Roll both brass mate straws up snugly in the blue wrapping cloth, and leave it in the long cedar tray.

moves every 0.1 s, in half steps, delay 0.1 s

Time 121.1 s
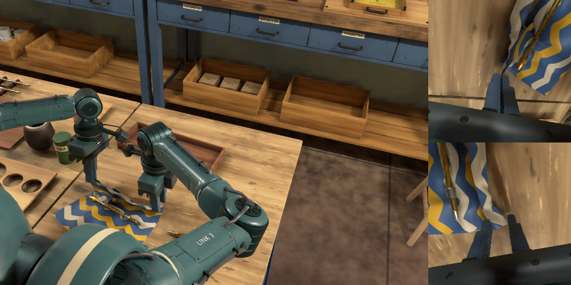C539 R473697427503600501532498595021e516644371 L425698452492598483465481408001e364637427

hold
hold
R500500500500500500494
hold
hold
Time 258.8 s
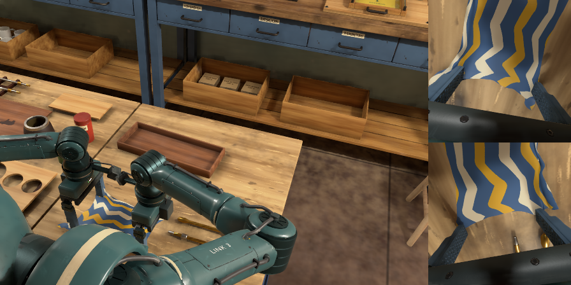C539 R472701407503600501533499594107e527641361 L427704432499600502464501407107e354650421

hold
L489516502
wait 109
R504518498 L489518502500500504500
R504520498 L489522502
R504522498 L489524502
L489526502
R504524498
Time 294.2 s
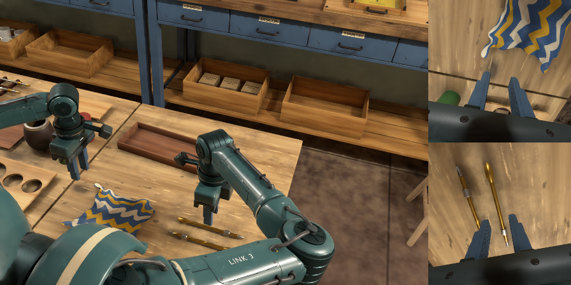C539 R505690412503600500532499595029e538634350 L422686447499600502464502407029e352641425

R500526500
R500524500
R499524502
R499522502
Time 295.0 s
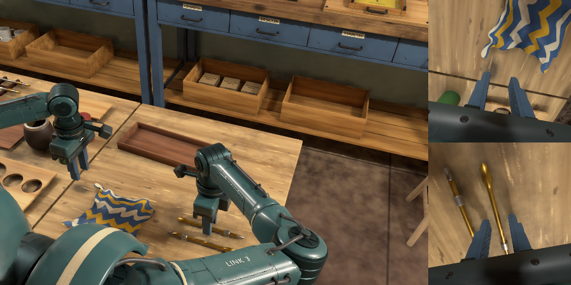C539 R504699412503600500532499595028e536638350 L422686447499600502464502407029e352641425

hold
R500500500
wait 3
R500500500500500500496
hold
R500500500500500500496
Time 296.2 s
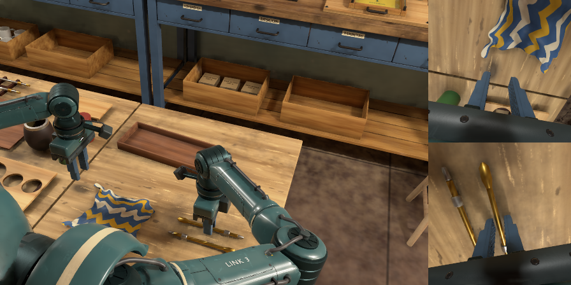C539 R505701412503600500531499595015e536638350 L422686447499600502464502407029e352641425

R500500500500500500497
hold
R500500500500500500497
hold
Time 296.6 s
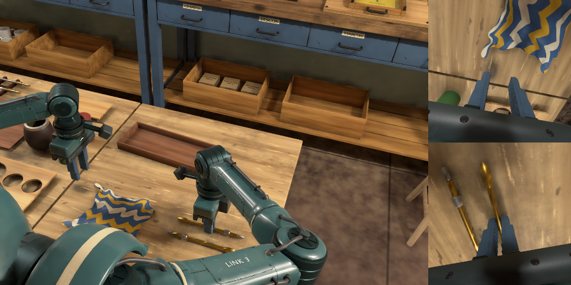C539 R505701412503600500531499595007e536638350 L422686447499600502464502407029e352641425

hold
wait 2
R499492502
R497484501
R494478501
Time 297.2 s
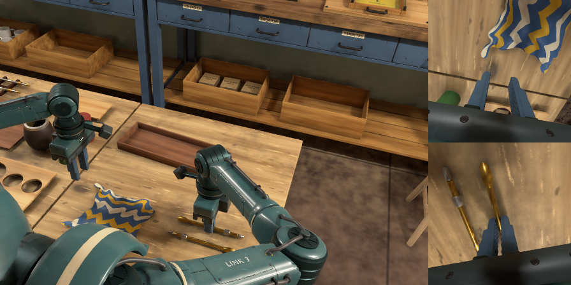C539 R504700412503600500531499595007e536638350 L422686447499600502464502407029e352641425

R492476502
R485474505
R481474507
R477476509e495486516
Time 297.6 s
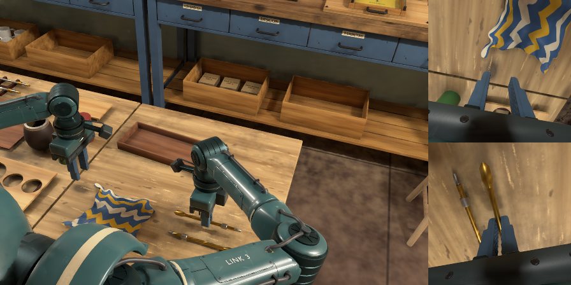C539 R502695413503600500531499595007e536636351 L422686447499600502464502407029e352641425

R471478512
R464480513
R460482515 L500502500
R454482516
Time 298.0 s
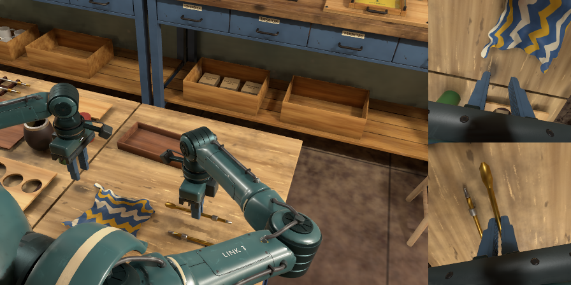C539 R496690415503600500531499595007e534634355 L422686447499600502464502407029e352641425

R450484516
R444486514
R439486518
R438490520
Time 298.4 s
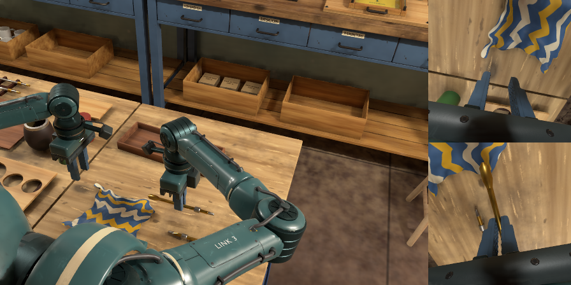C539 R485687419503600500532499595007e529634362 L422686447499600502464502407029e352641425

R439494521
R441498519
R441500519
R443502519
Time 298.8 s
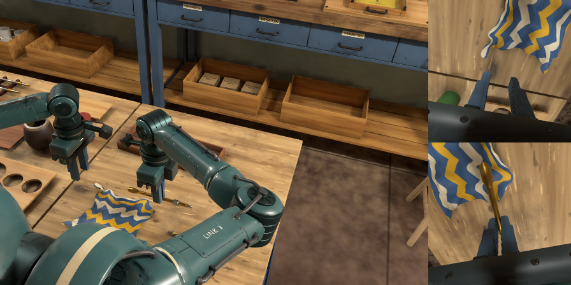C539 R472686423503600500531499595007e522635370 L422686447499600502464502407029e352641425

R446502518
R450506516e464498527
R454508513502500501500
R458510514
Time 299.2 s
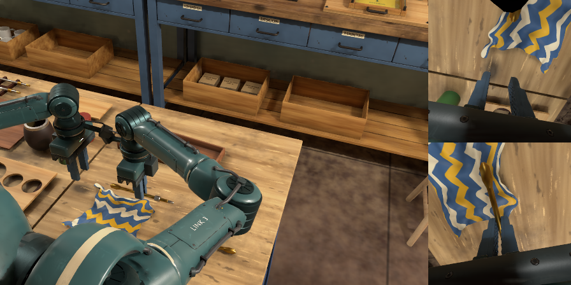C539 R461687426503600500531499595007e513636376 L422686447499600502464502407029e352641425

R462510511
R468512510
R474514507
R480516506
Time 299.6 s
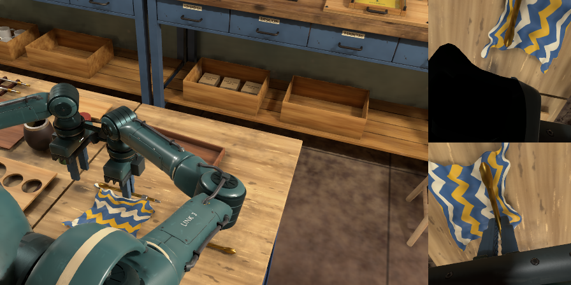C539 R453689429503600500531499595007e507637380 L422686447499600502464502407029e352641425

R485516505
R488516504
R492516502
R494514501
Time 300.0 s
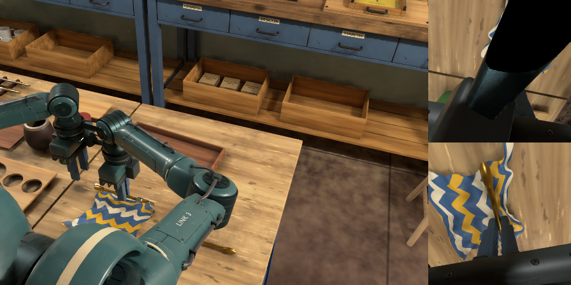C539 R450692430503600500532499595007e503638381 L422686447499600502464502407029e352641425

R497512501
hold
R500502500
R500500500
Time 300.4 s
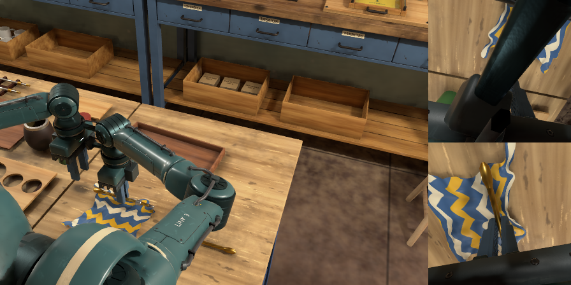C539 R450695430503600500531499595007e502639381 L422686447499600502464502407029e352641425

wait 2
R500502500
R500504500
R500508500
R498508499
R498510499
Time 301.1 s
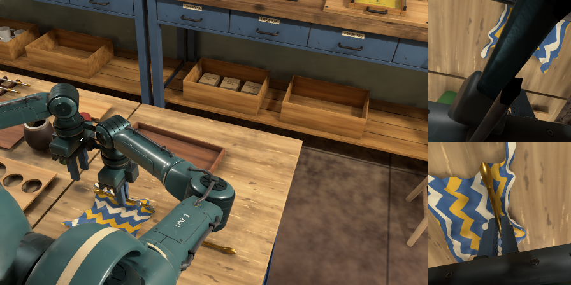C539 R450696430503600500531499595007e502640381 L422686447499600502464502407029e352641425

R500510500
R500510500
R498510499
R498510499
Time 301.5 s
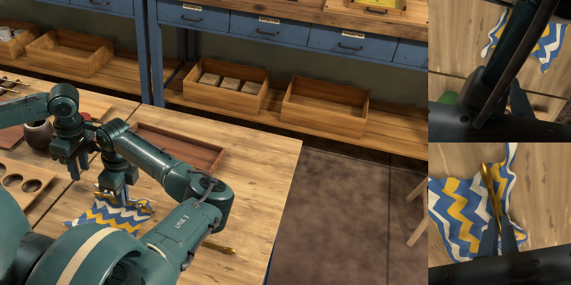C539 R450698430503600500531499595007e502641381 L422686447499600502464502407029e352641425

R500510500
R500508500
R500506500
hold
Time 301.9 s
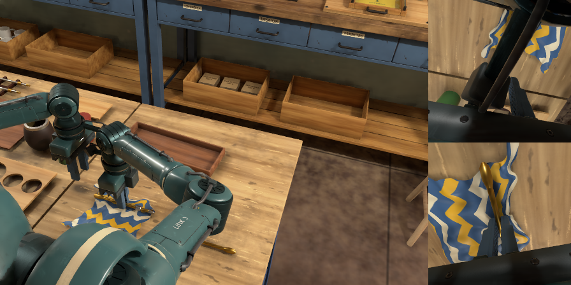C539 R449700430503600500531499595007e501642380 L422686447499600502464502407029e352641425

hold
hold
R500500500500500500509
hold
hold
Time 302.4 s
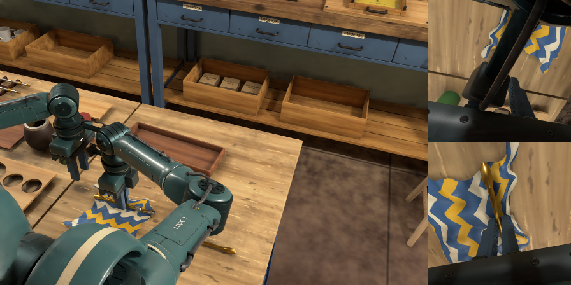C539 R449700430503600500531499595013e501642380 L422686447499600502464502407029e352641425

hold
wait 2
R500492500
R500482500500500500504
R503478499
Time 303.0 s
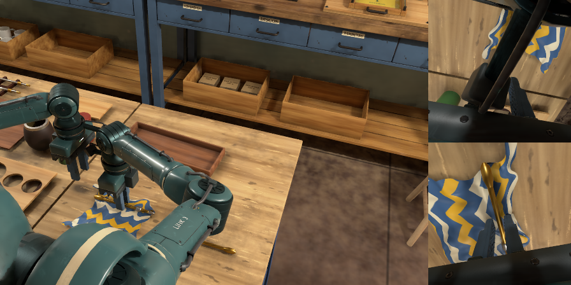C539 R449699430503600500531499595016e501642380 L422686447499600502464502407029e352641425

R507478497
R510476495
R513474491
R516474489
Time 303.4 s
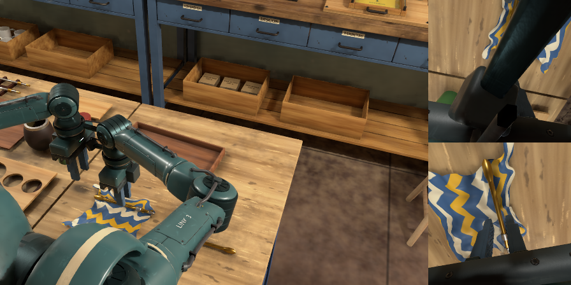C539 R451694429503600500531499595020e503640380 L422686447499600502464502407029e352641425

R522476488500500500503
R527478484
R532478480e535484486
R536480478498500499497
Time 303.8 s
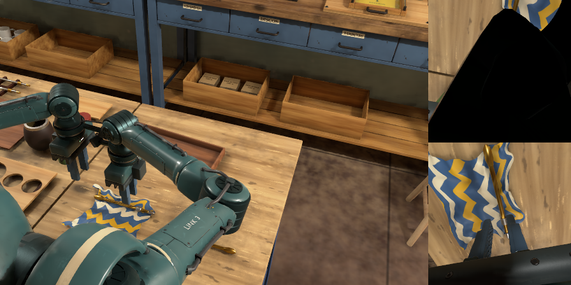C539 R456689426503600501531499595023e509638378 L422686447499600502464502407029e352641425

R539482475
R542486475
R548488473
R551490471
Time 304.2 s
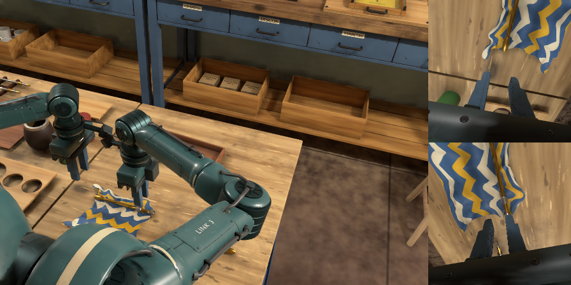C539 R464685421503600500531499595020e517636374 L422686447499600502464502407029e352641425

R555492469
R557494470500500500505
R557498470500500500503
R557500470
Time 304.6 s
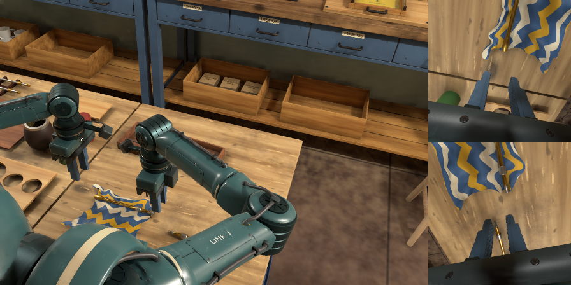C539 R476684414503600501531498595024e526635366 L422686447499600502464502407029e352641425

R554502470
R551504471
R548506473
R544508478
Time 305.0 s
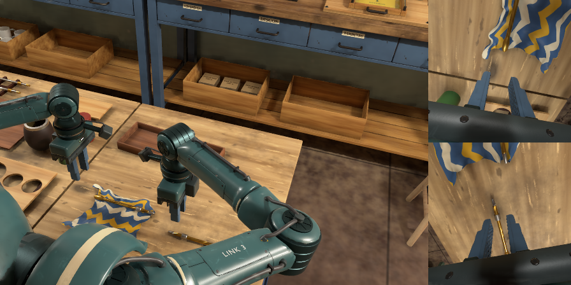C539 R487684408503600500531499595023e534634356 L422686447499600502464502407029e352641425

R541510481
R534512484500500500505
R528512485
R525512487
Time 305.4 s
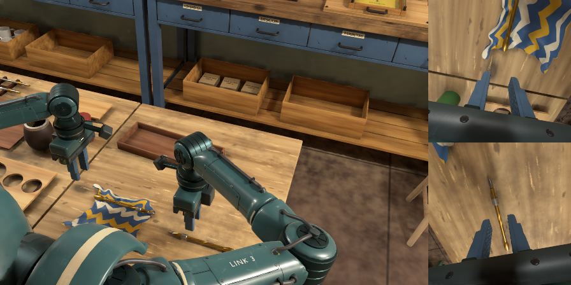C539 R495686404503600500532499595028e538634349 L422686447499600502464502407029e352641425

R521512490
R513514494e506494490
R509514496
R506512499
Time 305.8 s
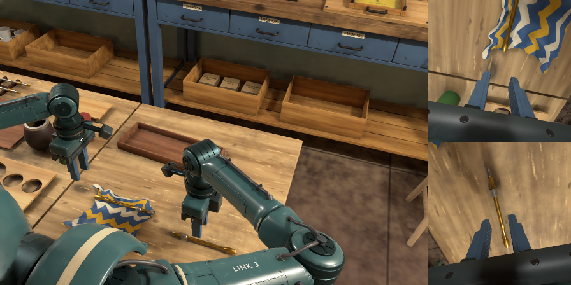C539 R499689402503600500531499595028e540633345 L422686447499600502464502407029e352641425

R503512499500500500503
hold
R500502500500500500495
hold
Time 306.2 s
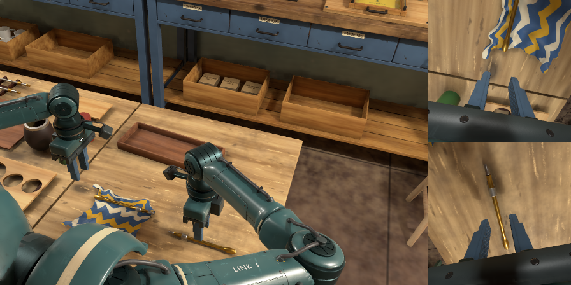C539 R500691402503600500531499595031e540634345 L422686447499600502464502407029e352641425

hold
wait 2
R500504500
R500510500
R500514500
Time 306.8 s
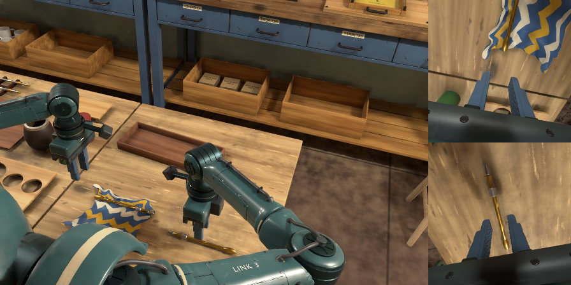C539 R499691402503600501531499595025e540634344 L422686447499600502464502407029e352641425

R500516500500500500503
R499518502
R499518502500500500496
R500518500
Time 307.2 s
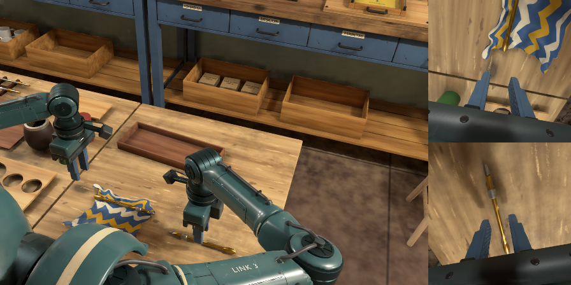C539 R499695402503600500531499595028e540635345 L422686447499600502464502407029e352641425

R500518500500500500496
R500518500
R500518500
R500516500
